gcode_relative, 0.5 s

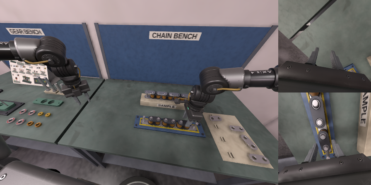R 482 -190 84, -1 0 -100, 100 8 -1, 46. L 431 405 171, 0 0 -100, 68 -73 0, 39. Base. Camera 133 18 562, 74 15 -66, 20 -98 0

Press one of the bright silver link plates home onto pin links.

T1 G91 G1 X7.5 Y-70.0 Z27.6
